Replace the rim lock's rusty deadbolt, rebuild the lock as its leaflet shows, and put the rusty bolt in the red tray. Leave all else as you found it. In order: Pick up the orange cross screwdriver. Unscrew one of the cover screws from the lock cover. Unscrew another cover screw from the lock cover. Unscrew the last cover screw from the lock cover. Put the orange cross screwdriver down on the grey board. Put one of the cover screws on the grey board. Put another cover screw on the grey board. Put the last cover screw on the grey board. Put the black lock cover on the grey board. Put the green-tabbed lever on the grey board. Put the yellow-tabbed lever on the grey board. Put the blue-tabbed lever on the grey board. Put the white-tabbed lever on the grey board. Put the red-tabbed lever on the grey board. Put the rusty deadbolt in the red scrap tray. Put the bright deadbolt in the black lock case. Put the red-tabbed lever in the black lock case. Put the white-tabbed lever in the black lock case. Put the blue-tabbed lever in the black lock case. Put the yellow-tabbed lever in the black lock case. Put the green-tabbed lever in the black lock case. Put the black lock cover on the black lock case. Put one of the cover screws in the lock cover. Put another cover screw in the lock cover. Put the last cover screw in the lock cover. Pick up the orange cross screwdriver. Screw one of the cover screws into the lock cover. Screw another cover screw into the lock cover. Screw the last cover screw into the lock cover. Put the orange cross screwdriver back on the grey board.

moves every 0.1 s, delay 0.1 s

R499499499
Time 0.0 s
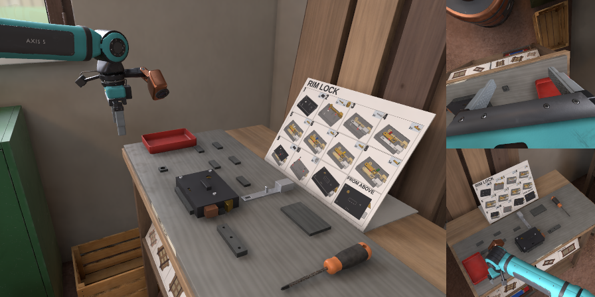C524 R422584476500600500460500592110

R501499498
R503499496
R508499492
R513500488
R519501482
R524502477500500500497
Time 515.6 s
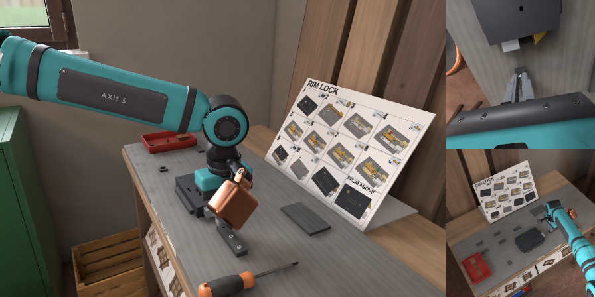C524 R499608394500600500590500544008

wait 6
R498495501
R498491502
R498485505
R497481509
R495480518
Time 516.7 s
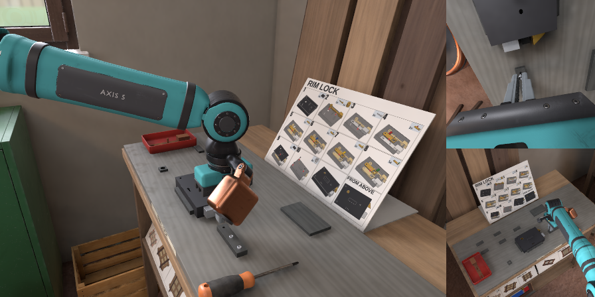C524 R499605394500600500590500544008

R492481529
R491487539
R491494544
R492501545
R493506542
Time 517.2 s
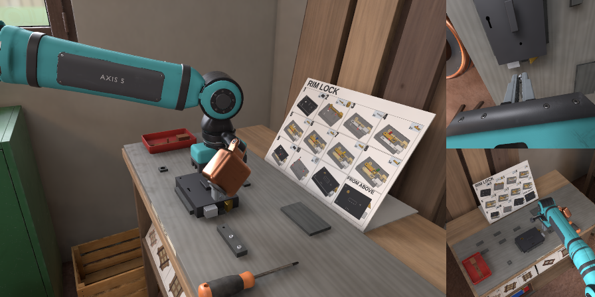C524 R496599407500600500590500544008

R494509532
R495511521
R496509511
R497505505
hold
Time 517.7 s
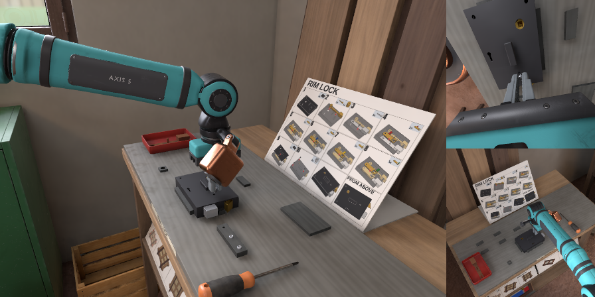C524 R494603420500600500590500544008

R499499500
R499499500
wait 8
R499499499
R498499499
hold
R498499499
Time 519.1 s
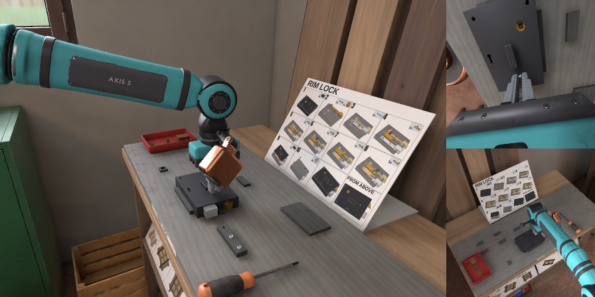C524 R494604420500600500590500544008

R498500499
hold
hold
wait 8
R500500500
R500501500
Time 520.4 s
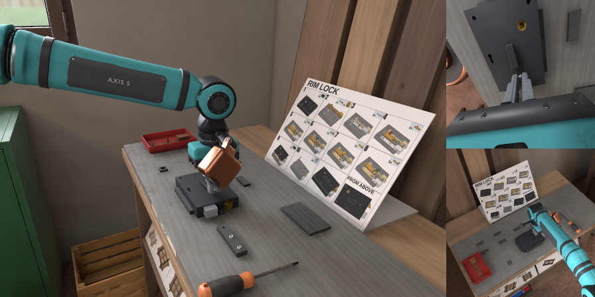C524 R493604420500600500590500544008

R500502500
R499502500
hold
R499501500
hold
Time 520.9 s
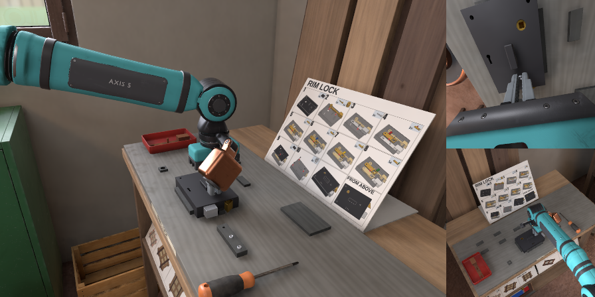C524 R494605420500600500590500544008

hold
hold
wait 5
R499501499
hold
hold
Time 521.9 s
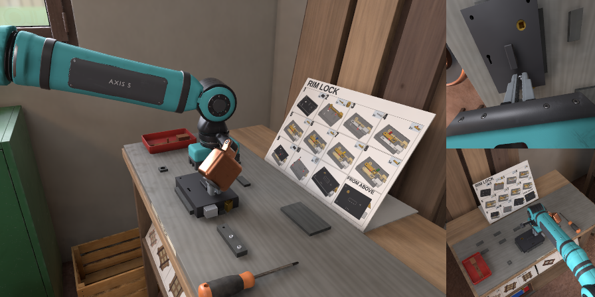C524 R494605420500600500590500544008

hold
hold
hold
hold
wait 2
R499501499500500500509
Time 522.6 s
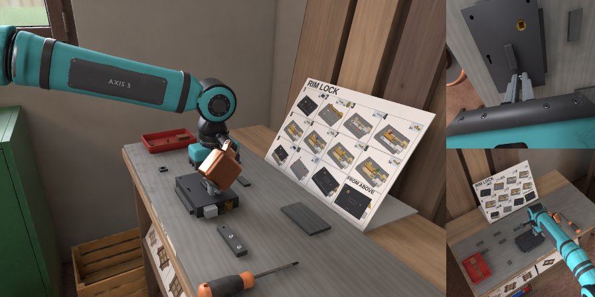C524 R494605420500600500590500544008

R498501499
R498500500
hold
hold
hold
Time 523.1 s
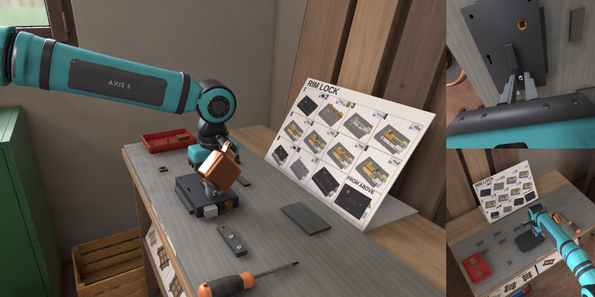C524 R493606420500600500590500544017

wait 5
R499496499
R500493498
R501488495
R502486491500500500505
R505486481
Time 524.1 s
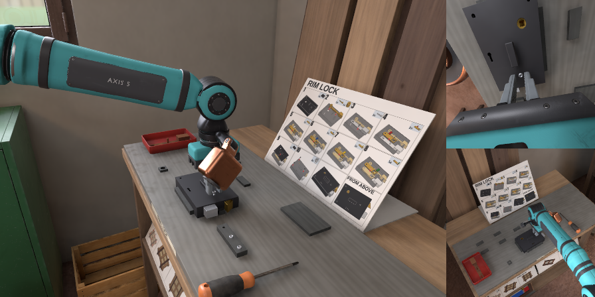C524 R494604419500600500590500544017

R508489472
R509494463500500500496
R509499458
R509502455
R511504455
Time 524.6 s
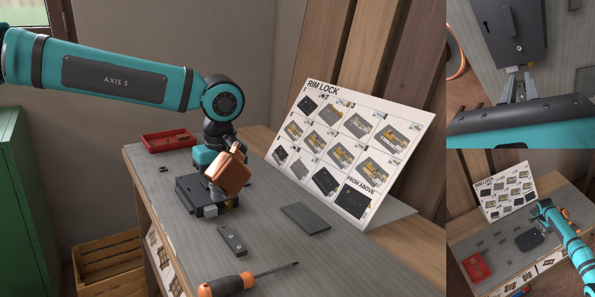C524 R498601405500600501590500544018

R512506458
R512509462
R508513471
R505515480
R502514488
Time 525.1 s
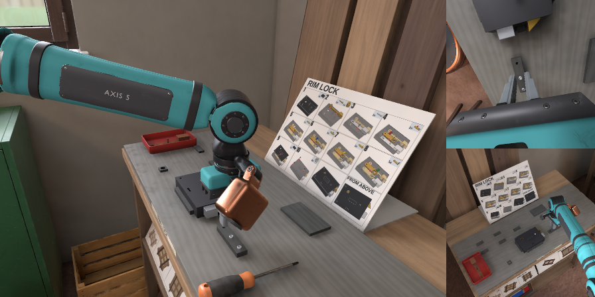C524 R503605388500600501590500544018

R501510493
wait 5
R499499501
hold
hold
R499498501
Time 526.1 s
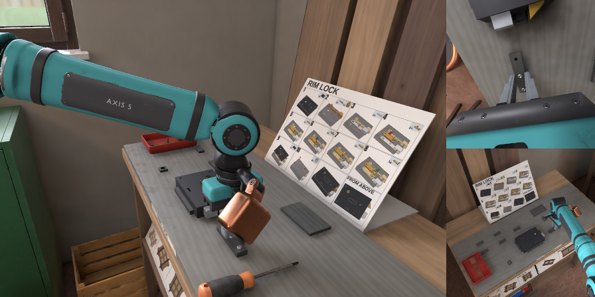C524 R504609386500600500590500544018

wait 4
R499499500500500500503
R499500499
R499502498500500500497
R499504498
R499504499500500499497
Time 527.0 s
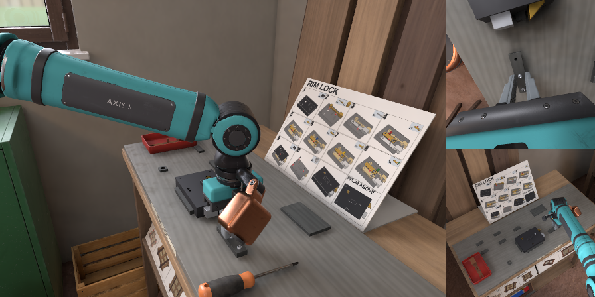C524 R504609386500600500590500544018

R499504499
R498502500
R497501500
hold
R498500500500500500497
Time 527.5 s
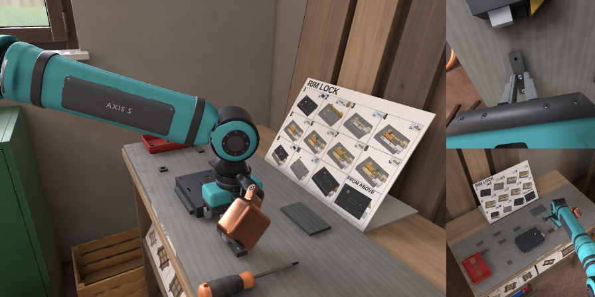C524 R504611385500600500590499544015

R499500501500501500497
R499500501500501500497
hold
R499500500500500500497
hold
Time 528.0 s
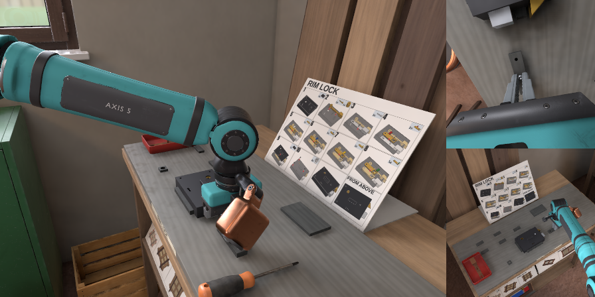C524 R503611385500600500590499543009

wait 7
R499499501
R499498501
R498496500
R498495500
R498493500
R498492500
R498492500
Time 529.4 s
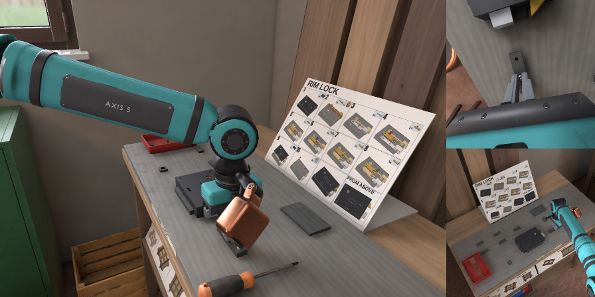C524 R503610385501600500590499543008

R498493500
R499495501
R499496501
hold
hold
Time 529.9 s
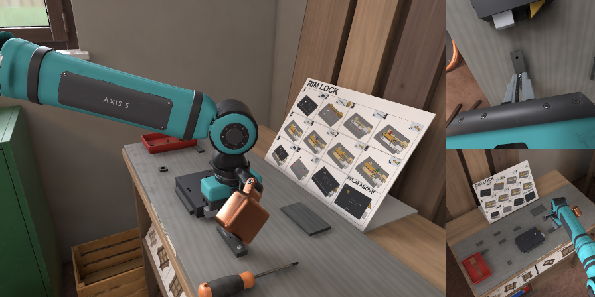C524 R503608385500600500590500543008

hold
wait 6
R499496501
R499492503
R499486505
R499481509
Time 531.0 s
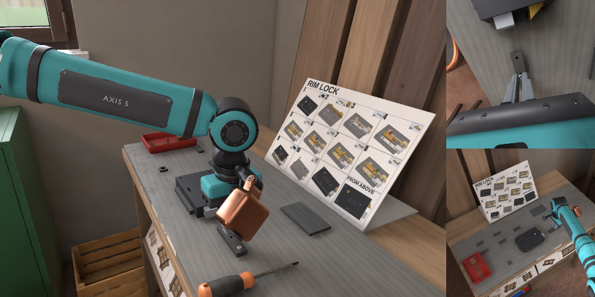C524 R503606386500600500590500543008

R496478517
R494479527
R492484536
R491490541
R490495544
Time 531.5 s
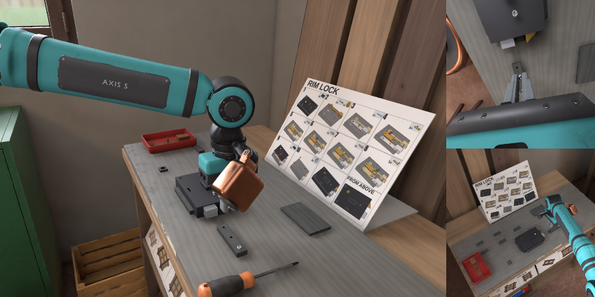C524 R501599396500600500590500543008

R490497545
R490499545
R490500545
R490500545
R490499545
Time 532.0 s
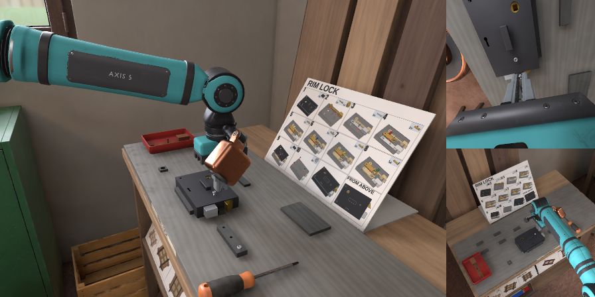C524 R497598415500600500590500543008

R490499545
R490499544
R491500544
R492500543
R492503541
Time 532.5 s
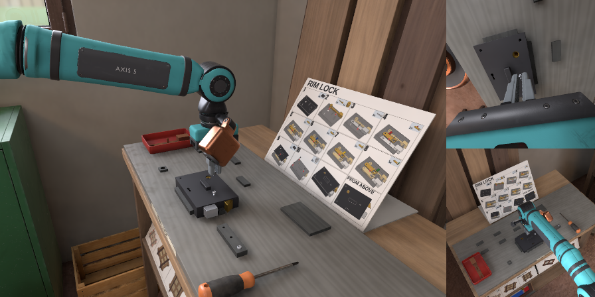C524 R493599435501600500590500543008

R492505537
R493509528
R495510519
R496509511
R497506505
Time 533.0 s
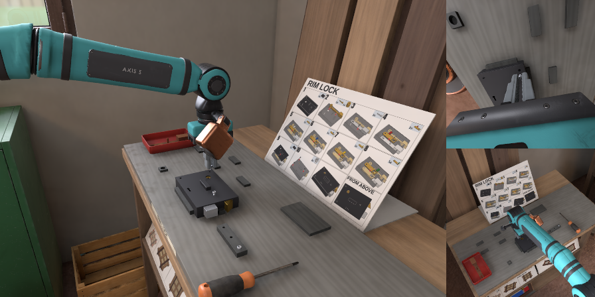C524 R491602449501600500590500543008

R498503502
hold
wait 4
R500499499
R500499498
hold
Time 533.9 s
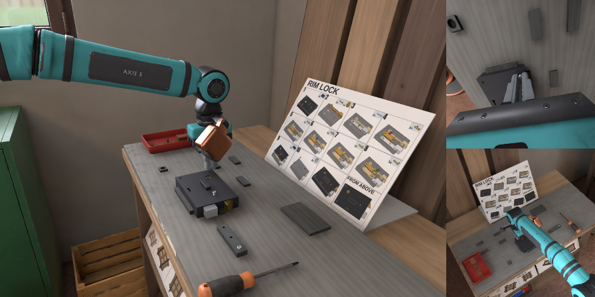C524 R490604450500600500590500543008

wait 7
R499498500
R498499501
hold
R498499501
hold
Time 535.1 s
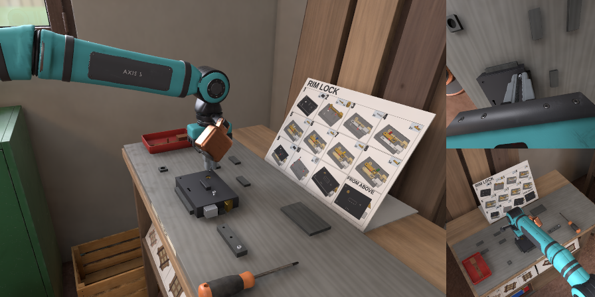C524 R490604450500600500590500543008

R498498501
hold
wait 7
R499499499
R499500499
R499501498
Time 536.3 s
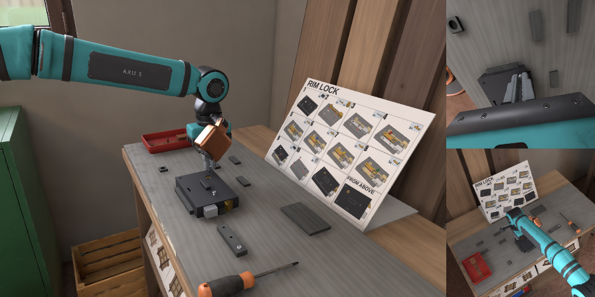C524 R490604450500600500590500543008

R500502498
R500502499
hold
R499501500
hold
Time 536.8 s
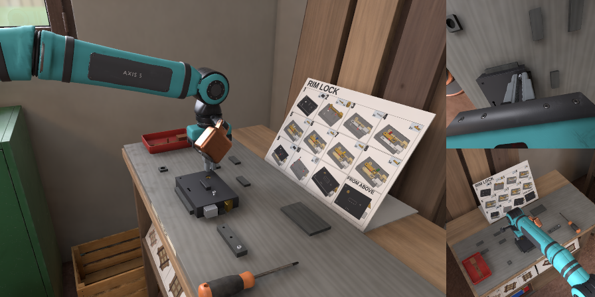C524 R490605450500600500590500543008

R499500499
hold
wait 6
R498499499
R498499500
hold
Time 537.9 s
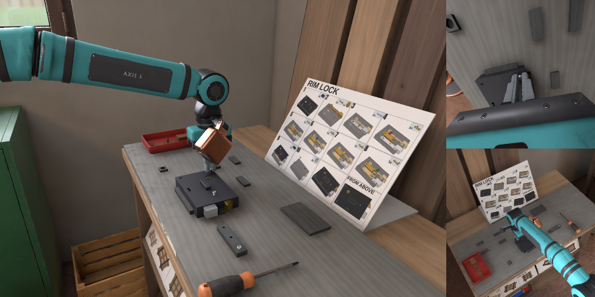C524 R490605450501600500590499543008

hold
hold
R498499500500500501509
hold
hold
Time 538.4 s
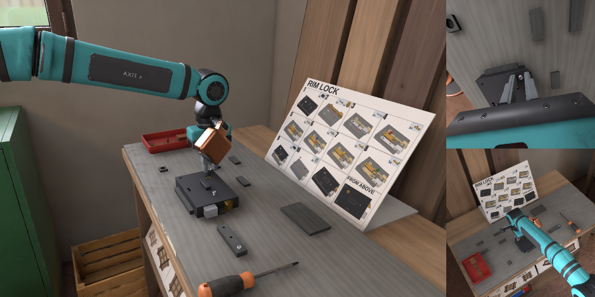C524 R490605450500600500590500543017

hold
R500498499
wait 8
R499497499
R499493498
R500488494
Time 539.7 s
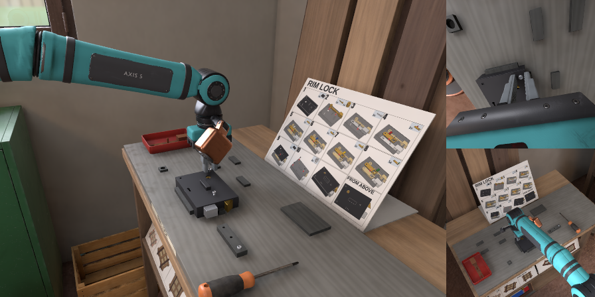C524 R490605450500600500590500543017

R502485489500500500505
R505486477
R508489466500500500497
R509494458
R510498454
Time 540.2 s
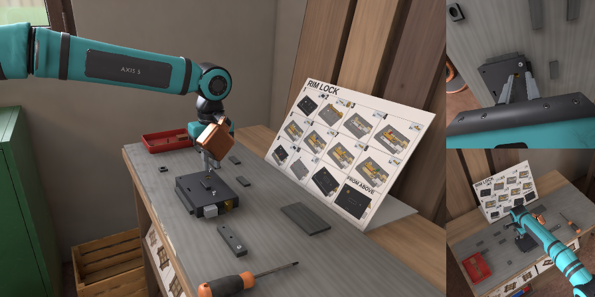C524 R491600443500600500590500543019

R509501453
R510502452
R510502451
R511502451499500499503
R511501452
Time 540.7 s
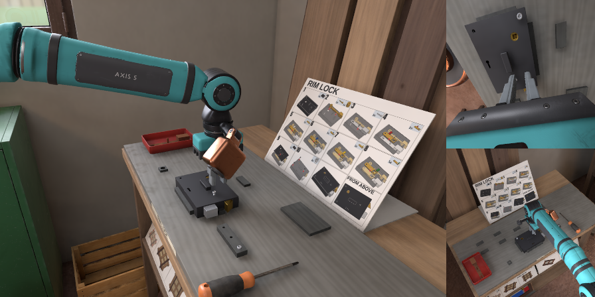C524 R496601422500600501590500543019

R510500453
R511500452
R511500451499500500503
R511502451499500500503
R509503452500500500497
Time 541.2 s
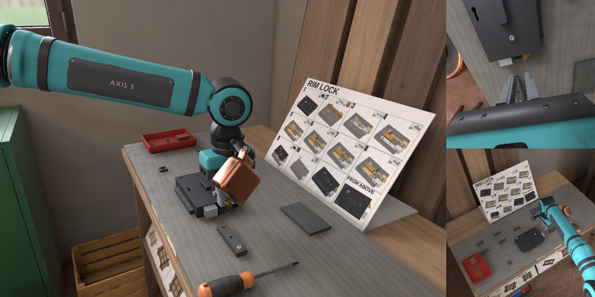C524 R502602401500600500590500543022

R508504455
R506505459
R506510467
R505514476
R503514485
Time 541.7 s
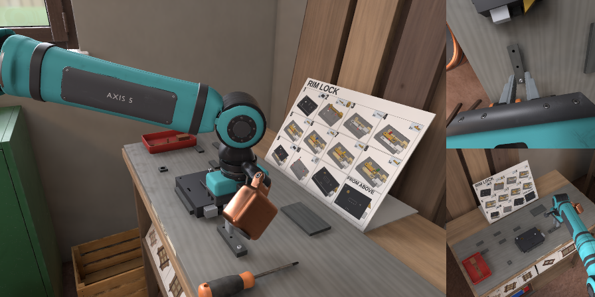C524 R506604382500600501590500543019

R501510491499500500503
hold
R499501499499500500497
hold
hold
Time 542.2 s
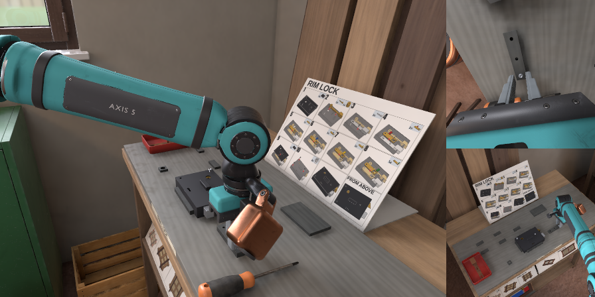C524 R507609377500600500590500543019

R499499501
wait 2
R499499500500500499503
hold
R499498500500500500497
R499498501
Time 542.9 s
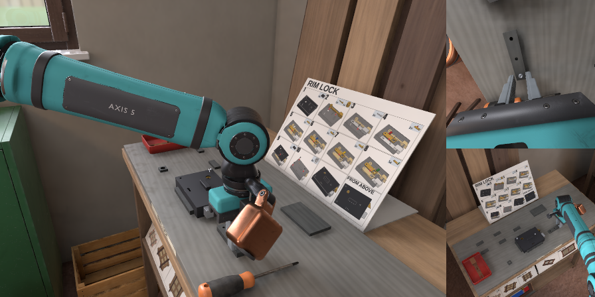C524 R507609377500600500590500543021

hold
hold
R499499500
R500500499500500500497
R500502499500500500507
R500503500
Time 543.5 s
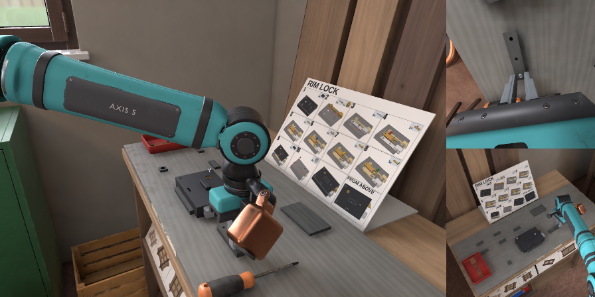C524 R507609377500600500590500543016

R499503500
R499503501
R499503500
R498502500
hold
